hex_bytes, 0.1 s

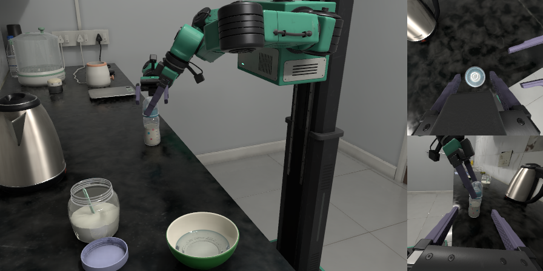R -170 337 1121, 10 23 -97, -99 0 -10, 80. L -157 325 1008, -50 87 3, 6 0 100, 70. Camera 441, 0 38 92, 100 0 0

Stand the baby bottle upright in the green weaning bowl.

8008008008008008000017E27FD83F7EC84B7F420D
